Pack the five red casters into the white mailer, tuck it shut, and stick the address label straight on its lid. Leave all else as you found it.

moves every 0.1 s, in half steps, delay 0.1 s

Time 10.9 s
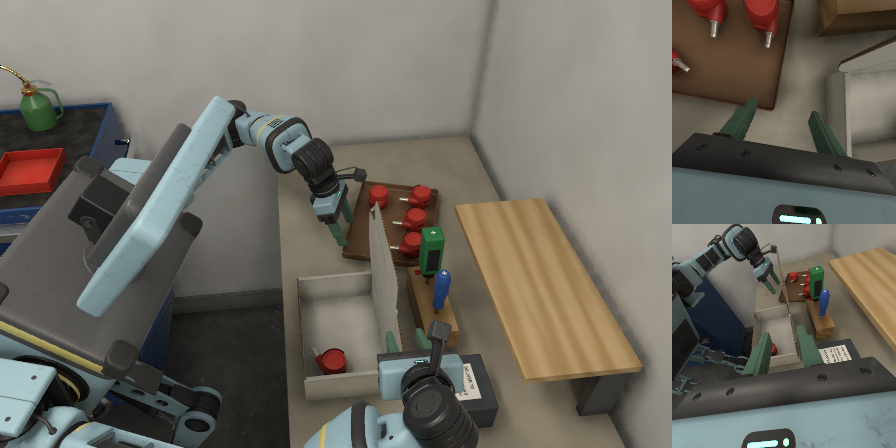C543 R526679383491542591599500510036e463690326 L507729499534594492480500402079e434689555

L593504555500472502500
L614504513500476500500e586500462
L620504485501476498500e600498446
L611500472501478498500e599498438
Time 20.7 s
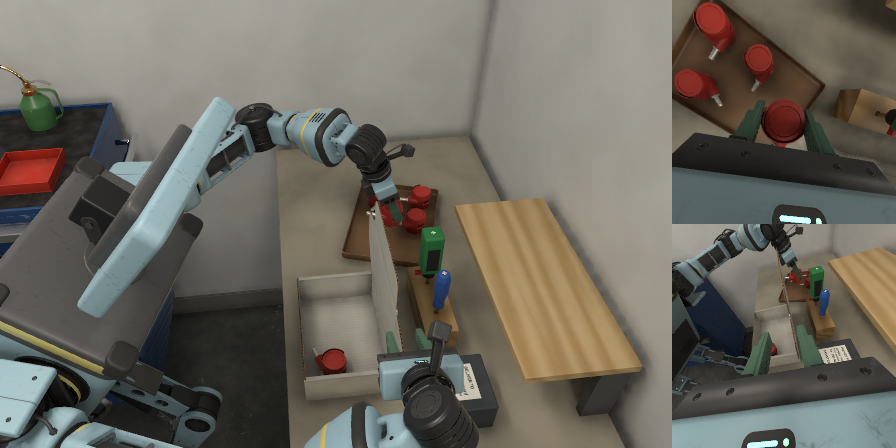C543 R526679383491541591599500510036e463690326 L535723507535594507519500402052e449685546

L389506489500490502500
L412504448500488502500
L438504412500488502500
L467506391500488502500
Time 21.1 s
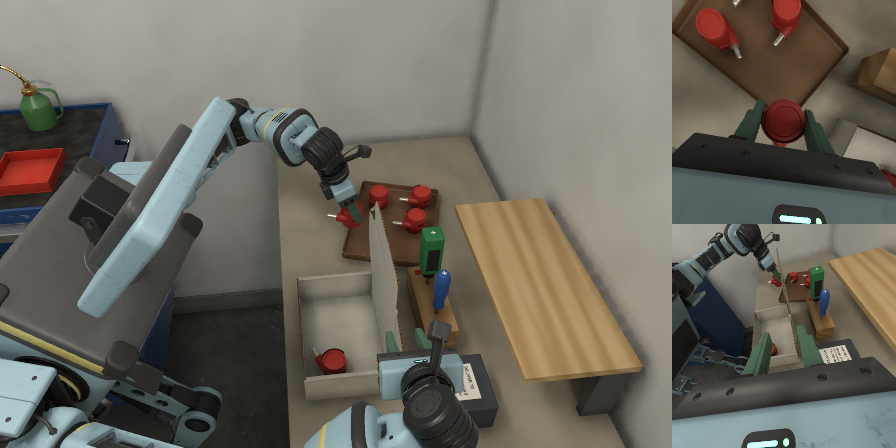C543 R526679383491542590599500510036e463690326 L509724505534594510528500404052e437687553

L486506384498490500500e583486452
L493506382498492500500e590482438
L493502381500492500500e595482423
L495504382500492500500e591484413
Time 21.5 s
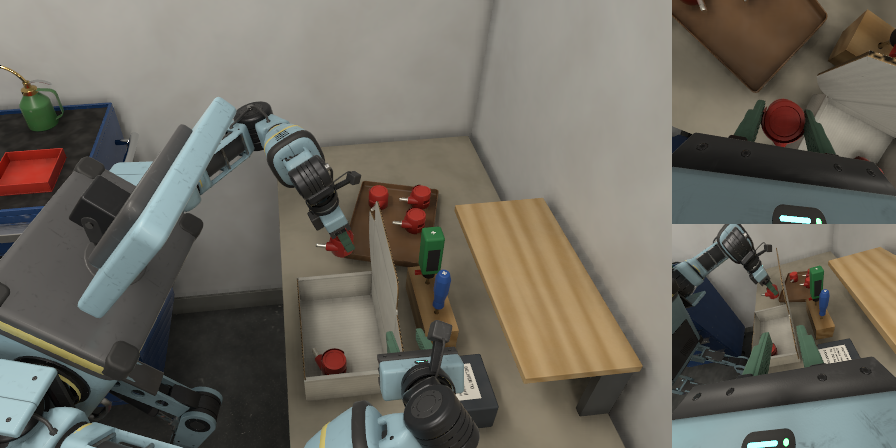C543 R526679383491542590599500510036e463690326 L504725481533594512535500406052e454684543

L498504384498492500500
L495504382498492500500
L493502382500492500500
L493502397500492500500e553482400
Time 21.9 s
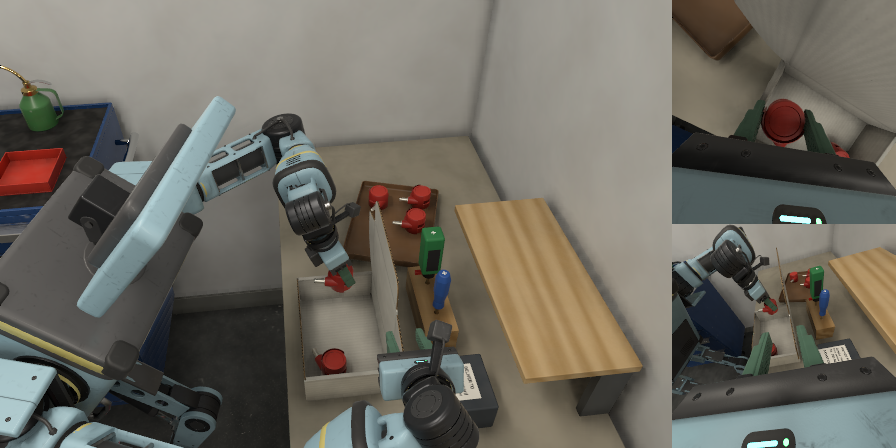C543 R526679383491542590599500510036e463690326 L504726456531594514541500409052e472682523

L494500419498494500500e531466423
L495498444498496500500e519474448
L498498464e510488465
L497502478500498500500e507496478
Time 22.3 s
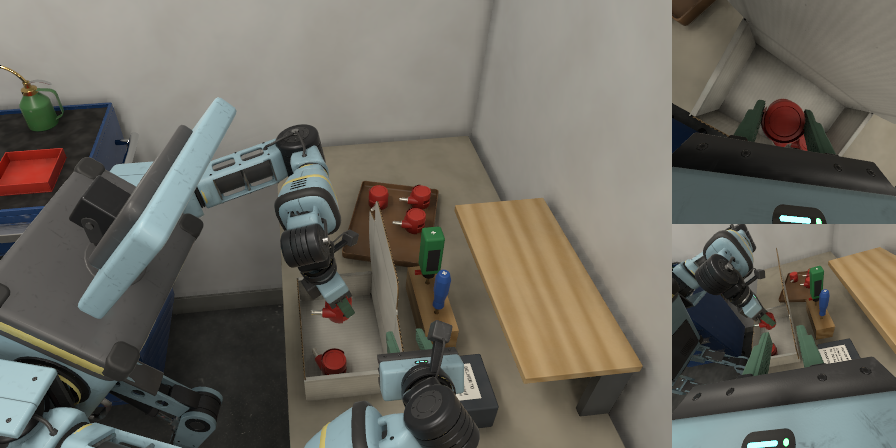C543 R526678383491542591599500510036e463690326 L503726437531594516546500411052e481677506

L499498488
L499498494
hold
hold
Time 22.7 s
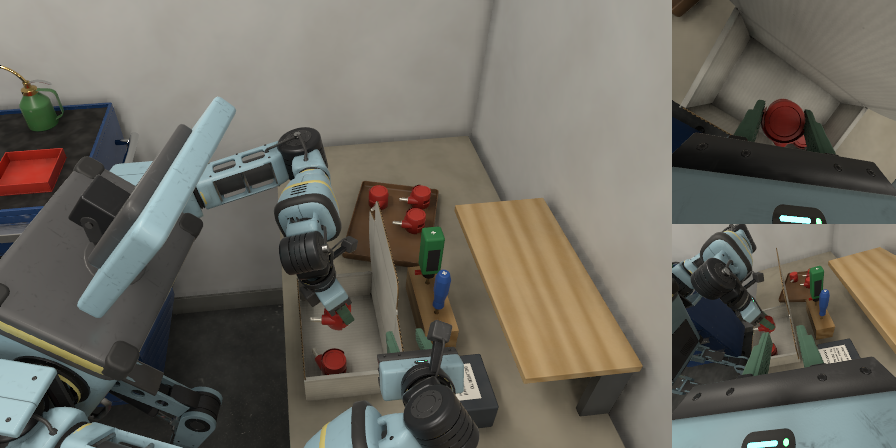C543 R526679383491542591599500510036e463690326 L502726434530594516547500412052e482676502

L500534500
L500568498
L500580500
L500574500
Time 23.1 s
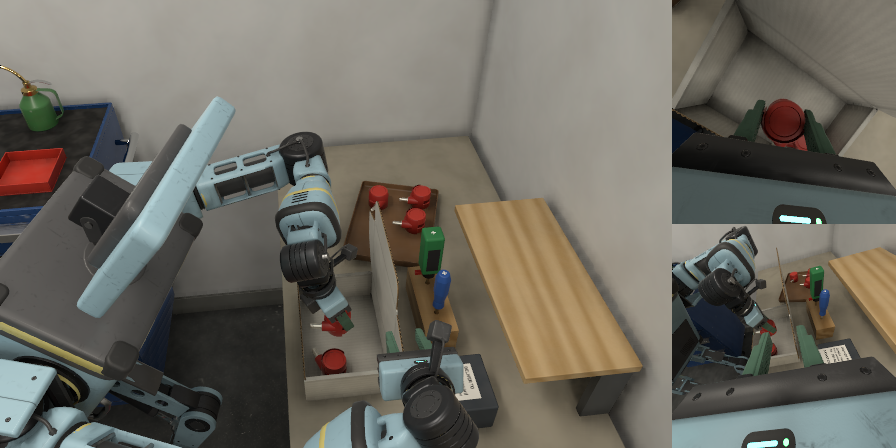C543 R526679383491542591599500510036e463690326 L502733434530594516547500412052e482681502

L499560502e502526500
L499544502500500500514
L500522502
hold
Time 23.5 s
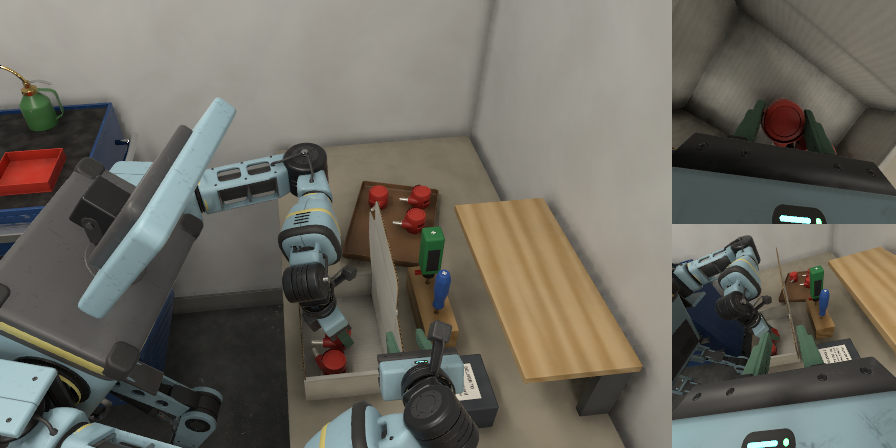C543 R526679383491542590599500510036e463690326 L502746434530594517547501412052e483687502

L500500500
L500492500
L500444502
L498398511
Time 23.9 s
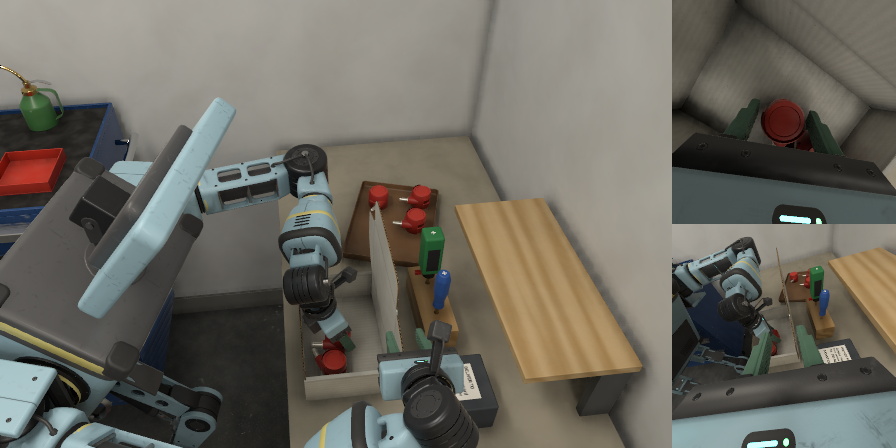C543 R526679383491542591599500510036e463690326 L502747434530594517547500412066e483687502

L497406548500496500500e478452548
L495440592500490500500e462466585
L495474618500486500500
L492498627500486500500
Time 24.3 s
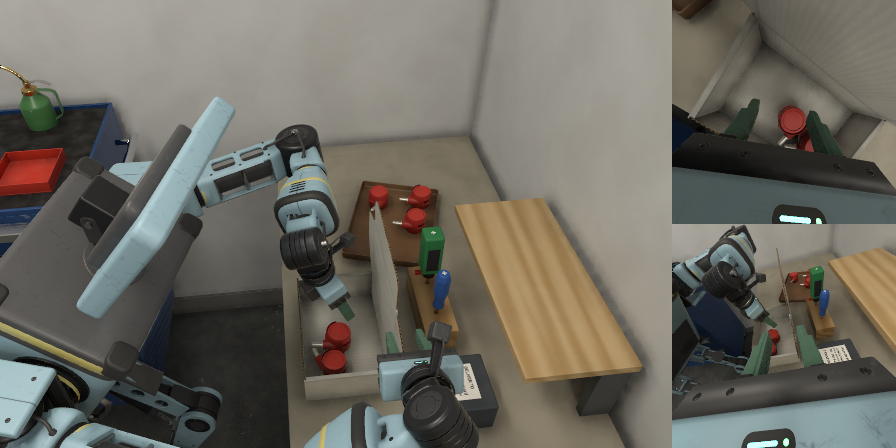C543 R526678383491541591599500510036e463690326 L502729444530594517550500413066e478678512

L493504629500486500500
L491502631500486500500
L495502630500486500500e409514593
L500502631502486501500e406514581
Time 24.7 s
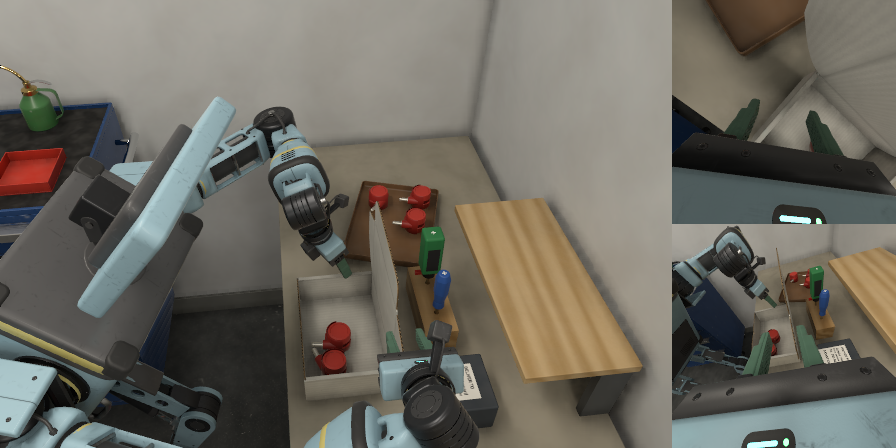C543 R526679383491542591599500510036e463690326 L500728469529594519557499418066e462682536

L512500633502486501500e412516565
L528498629500486500514e423516551
L544500621500486500500e442512532
L554504617502486500500e463508519
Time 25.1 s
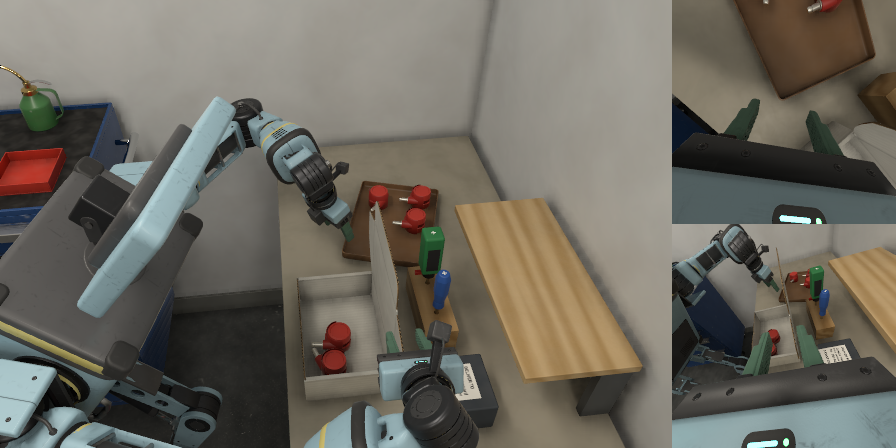C543 R526679383491542591599500510036e463690326 L502729501526594522566500425069e443685550

L561508611502486500500
L562508609500486500500
L564504606500486500500
L563502604502486500500
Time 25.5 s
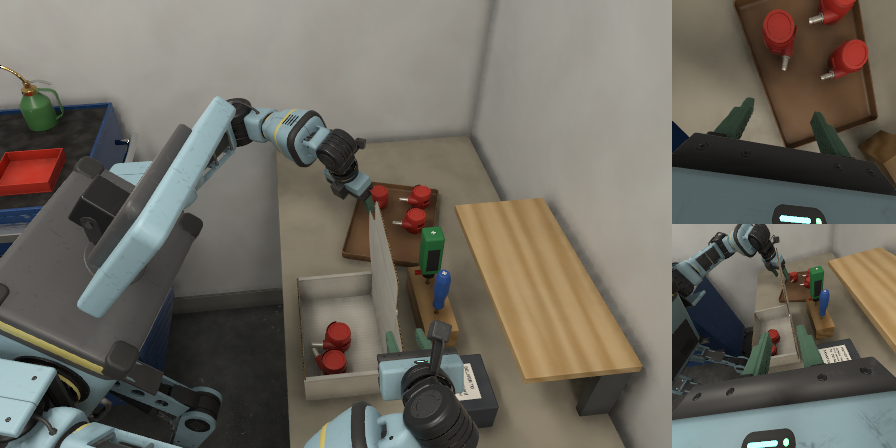C543 R526679383491542591599500510036e463690326 L514730526523594525574500433080e437687553

L558500591501488498500
L548498575501490498500
L535498553501492498500
Re500500500 L524500533e515492492
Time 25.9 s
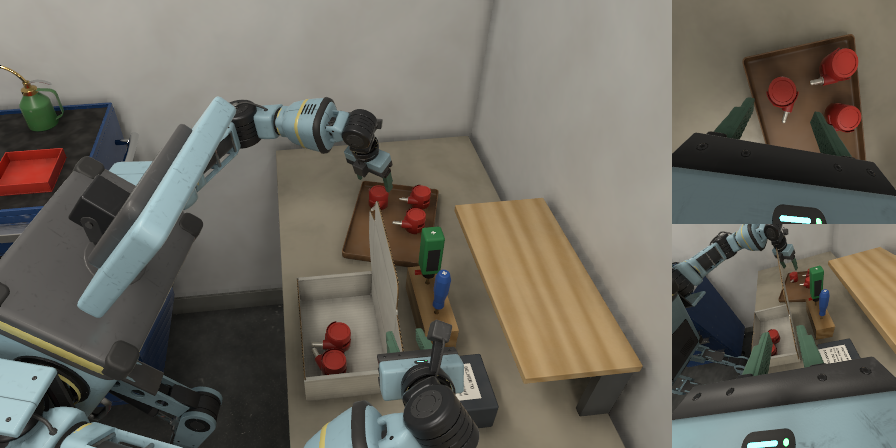C543 R526679383491542590599500510036e463690326 L526730546521594527580500440080e441687551

L516498517502498500500
L510498508
L505500503
hold
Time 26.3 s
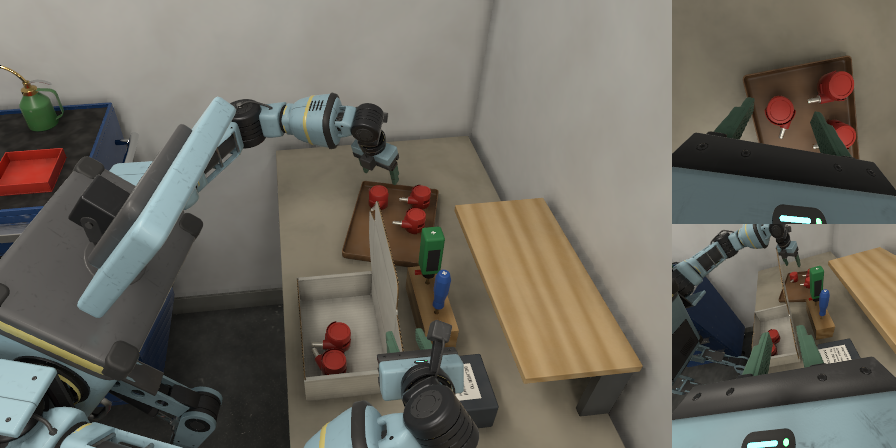C543 R526679383491542591599500510036e463690326 L530730552520594528581500442080e443686550

hold
L502538500500492500500
L502576501500486500500
L500584502500490500500
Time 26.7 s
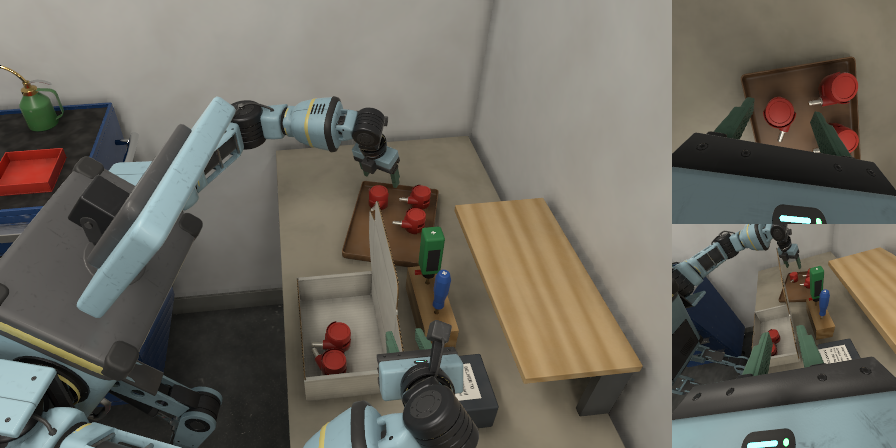C543 R526679383491542591599500510036e463690326 L530735552519594529583500445080e443687550

L499566502500496498460
L498538500
hold
hold
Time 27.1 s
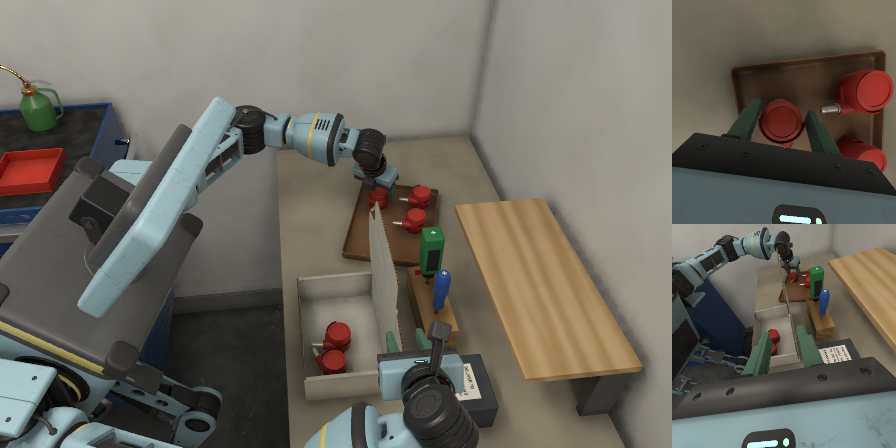C543 R526679383491542590599500510036e463690326 L530747552519594530585500448056e444690550

hold
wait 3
L500490500
L500446502
L500400500
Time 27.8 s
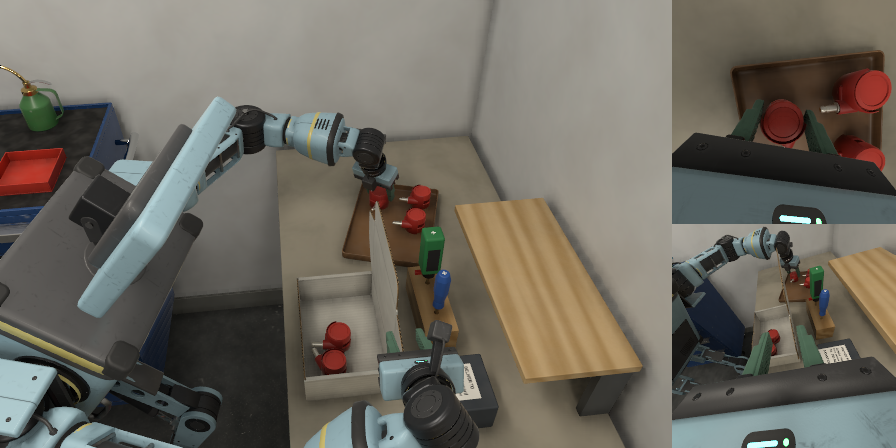C543 R526679383491542591599500510036e463690326 L530745552518594530585500447055e444690550

Re500500500 L489388480498504500500e498470500
L477406454500510502500
L462446423500516502500
L451484396500522502500
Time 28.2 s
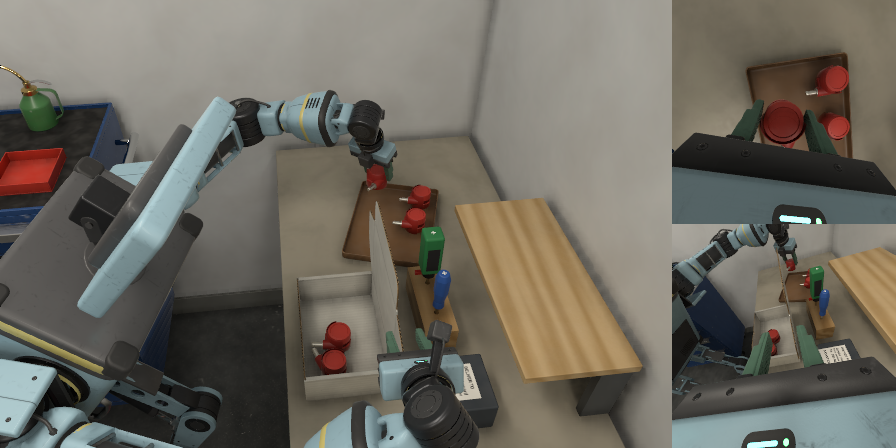C543 R526679383491541591599500510036e463690326 L527724546520594529582500443055e443685550

L445502386500526500500
L447504385498526500500
Re500500500 L447502385499526502500e503492497
L450500382500526502500
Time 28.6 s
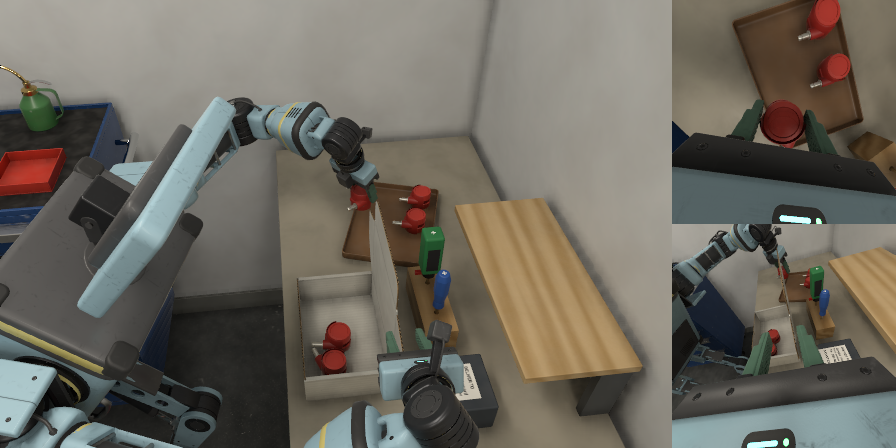C543 R526679383491542591599500510036e463690326 L517723524525594525572500431055e439686552

L458502380500526500500
L466506381499526502500
L480508377499526502500e560486459
L491510373498526500500e570482449
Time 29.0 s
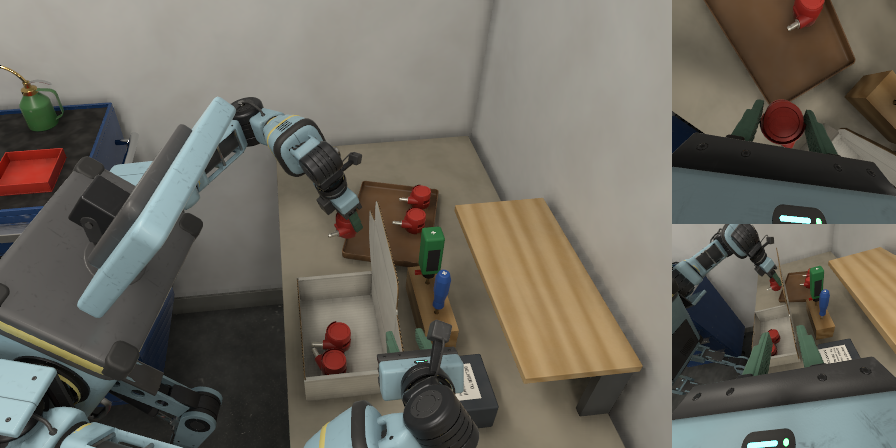C543 R526679383491542590599500510036e463690326 L507723496529594519555500417055e446684549

L505508370498526500500e578480437
L515506369498526500500
L520504374500526500500
L521502376500526500500
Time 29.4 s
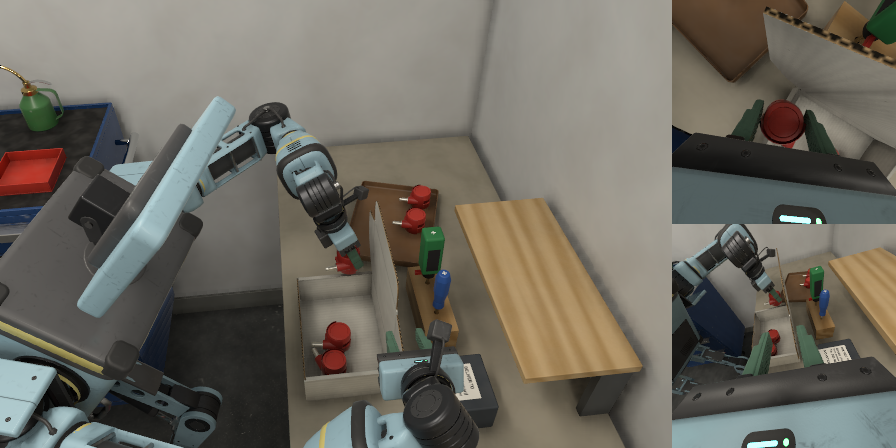C543 R526679383491542591599500510036e463690326 L509725468532594513538500408055e462680535

L522502374500526500500e565492407
L521506378500526500500e555490409
L518504393498522500500e542492416
L517500412498518499500
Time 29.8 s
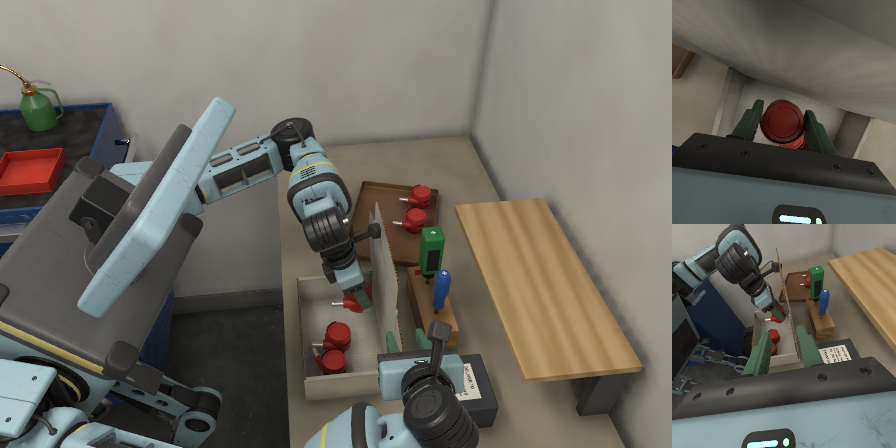C543 R526679383491542590599500510036e463690326 L514726442533594508520501402055e477678515

L513498440500514498500
L510500463500508500500
L505498478498504500500
L501498487
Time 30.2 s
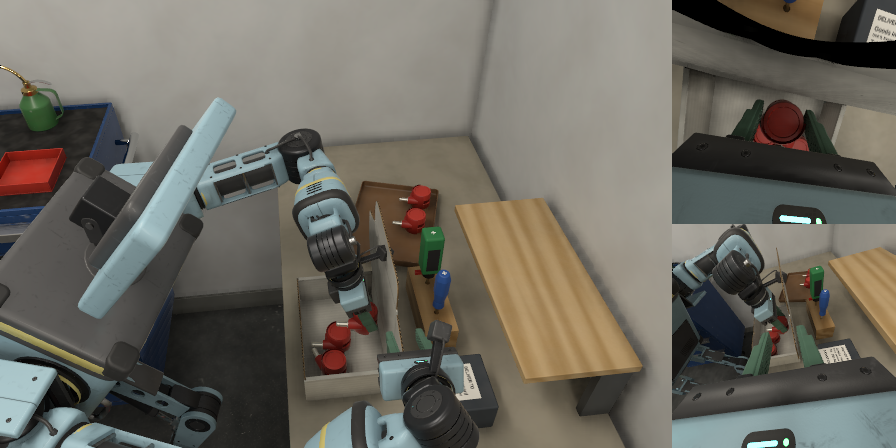C543 R526679383491542591599500510036e463690326 L517726430534594504512500401055e482678503

L501498494500502500500
hold
L500500500
hold
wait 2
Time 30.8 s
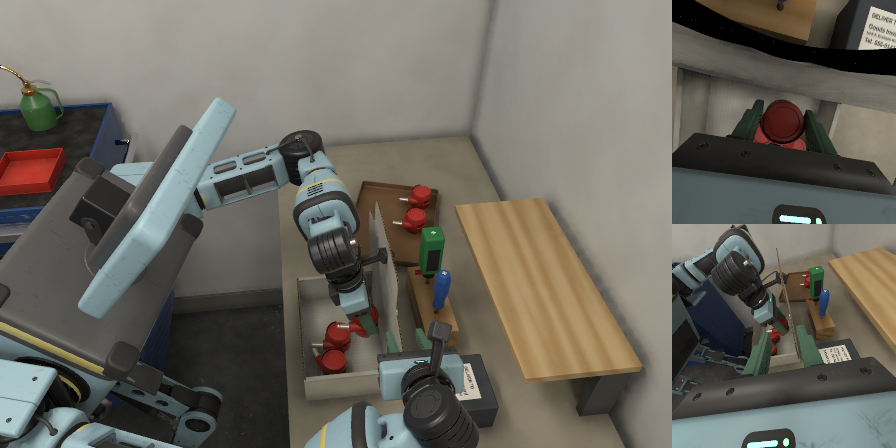C543 R526679383491542591599500510036e463690326 L517726428534594504511500401055e482678502

L500534500
L500568500
L502578501e503534503
L502570500e502526500
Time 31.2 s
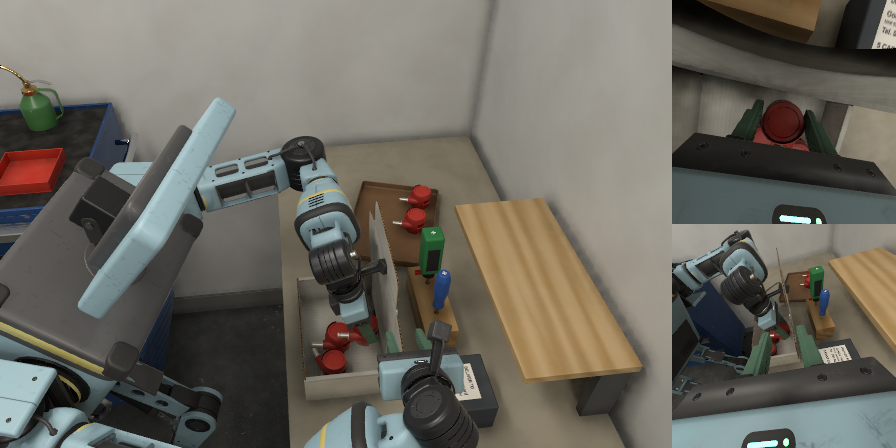C543 R526679383491542591599500510036e463690326 L517735428534594504511500401055e483682502

L500556500
L498544500500500498515
L498524500500500500511
L500506500
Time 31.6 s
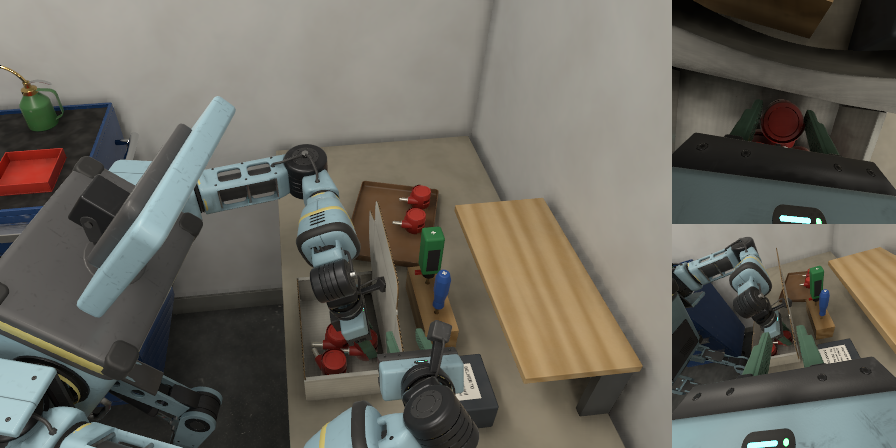C543 R526679383491542591599500510036e463690326 L517747428535594504511500401065e483688502

hold
L500492500
L498452500
L496412507
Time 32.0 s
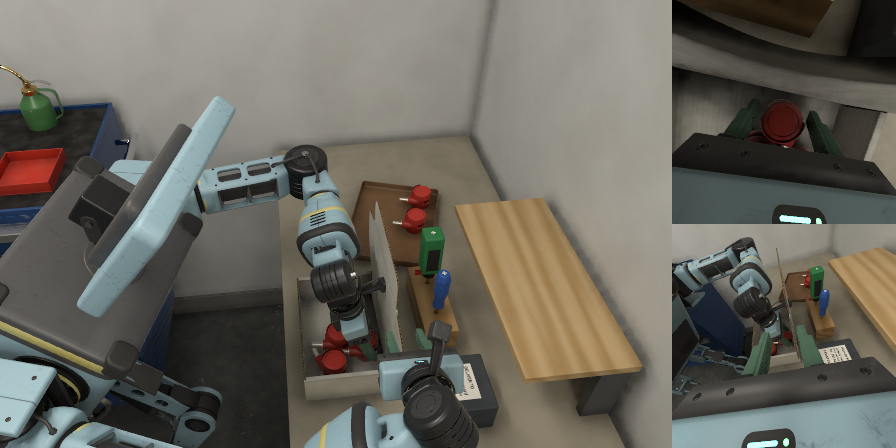C543 R526679383491542591599500510036e463690326 L517745428534594504511500401066e483688502

L492410537
L490436572500502500500e471468568
L486468600e456484594
L482492609500502500500e446500603
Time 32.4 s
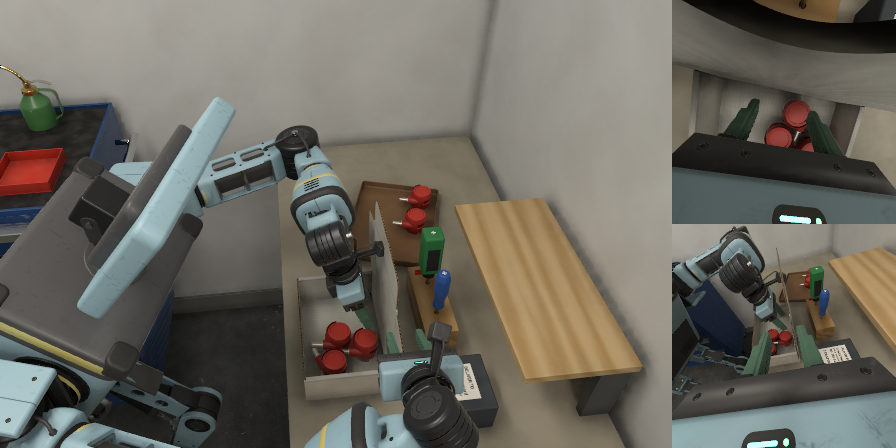C543 R526679383491541591599500510036e463690326 L515729439535594503510500400066e479680510

L481500613
L480500616
L480500616500502500500
L481502615
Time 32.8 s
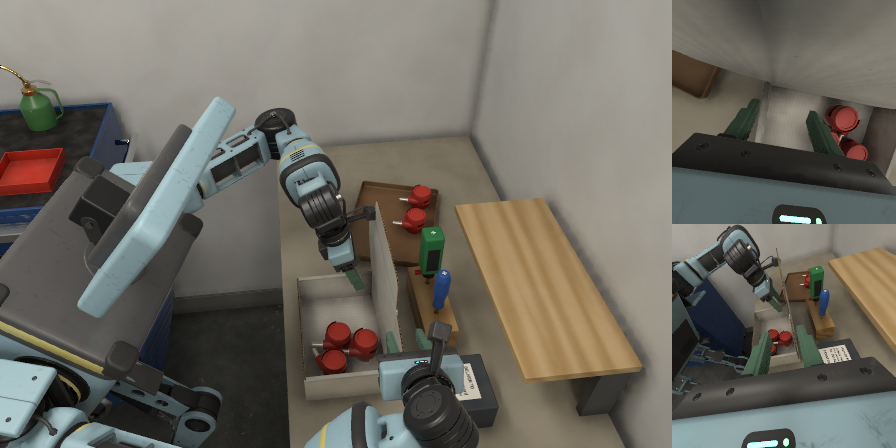C543 R526679383491541591599500510036e463690326 L510728464535594502509499400066e466682532

L484502617502502501500
L485502614502502501500
L501502613500502500500
L522500612500502500514
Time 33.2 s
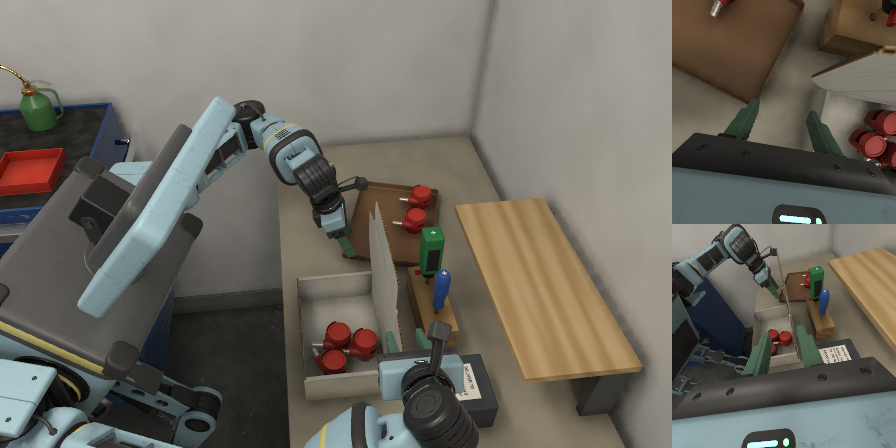C543 R526679383491541591599500510036e463690326 L507729489535594502507500400066e446686548

L552502599
L576502587500502500500e499498502
L594504569e528492489
L603504554502502500500e549492474
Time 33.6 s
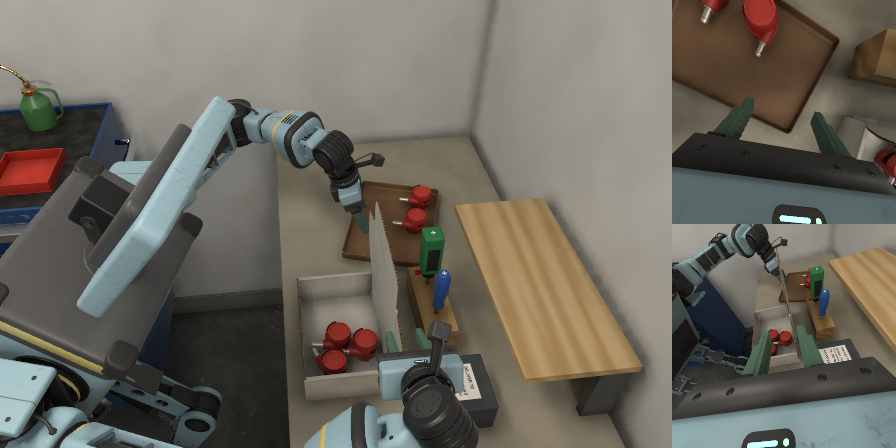C543 R526679383491542591599500510036e463690326 L520729510534594501505499400080e437687553

L607504545502502500500e562490467
L606500543e563492461
L593498538501502498500
L577498529
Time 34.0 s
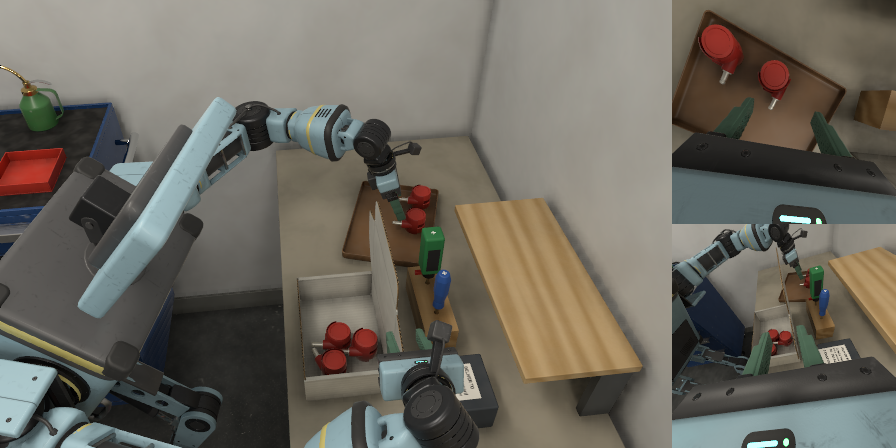C543 R526679383491542590599500510036e463690326 L541730520534594501504499400080e449686547

L556498522
L538498512
L522500505
L513500503
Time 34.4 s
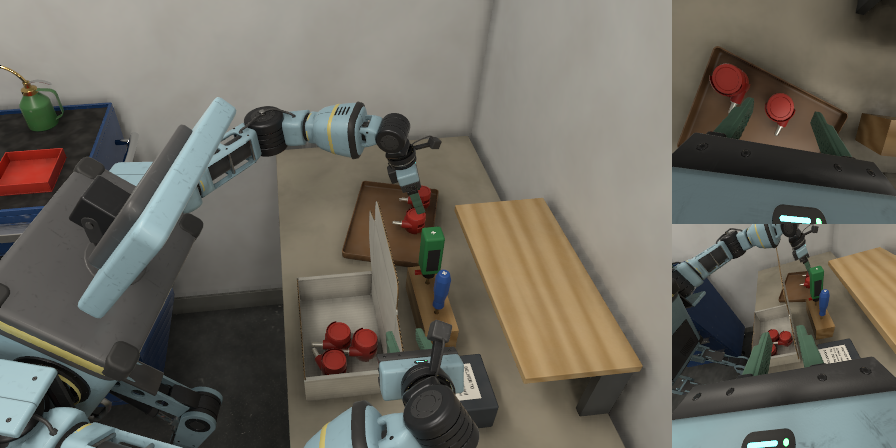C543 R526679383491542590599500510036e463690326 L552729525535594501503500400080e457685540

hold
hold
L500500500500500500500
hold
L500506500
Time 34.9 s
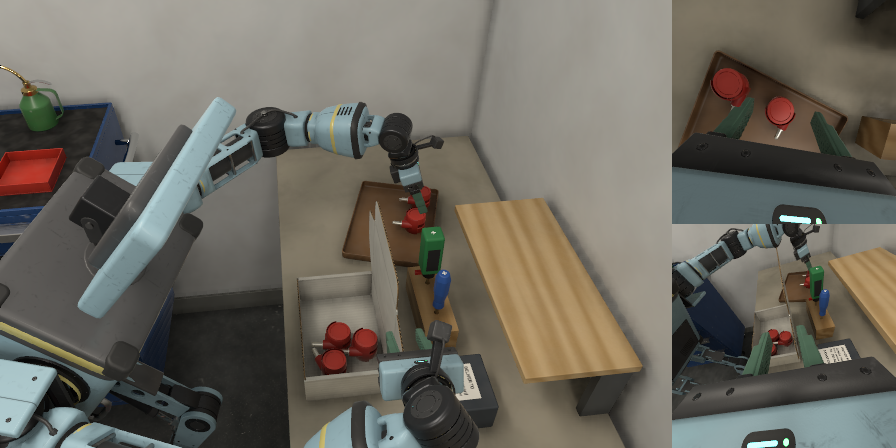C543 R526679383491542591599500510036e463690326 L553730525535594501503500400080e459685539

L500540500500498500500
L499574502500496500500
L498582500
L498566499500500500460e499518502
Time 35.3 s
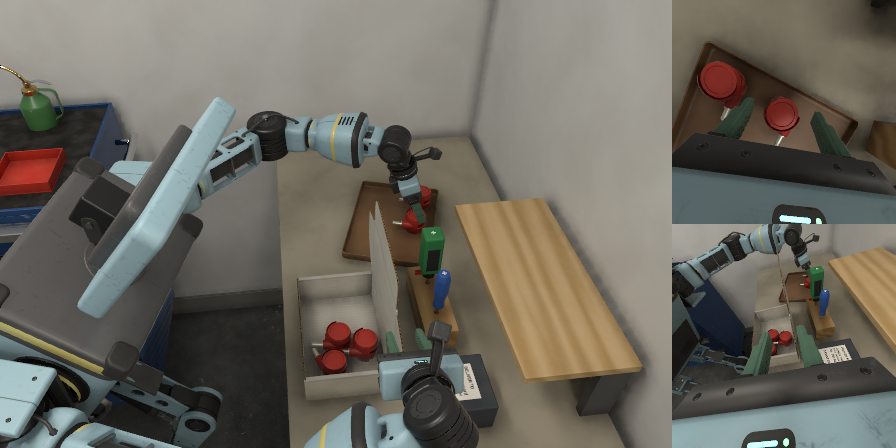C543 R526679383491542591599500510036e463690326 L553738525534594501504500400080e458688540

L498538499e502506500
L500510500
hold
hold
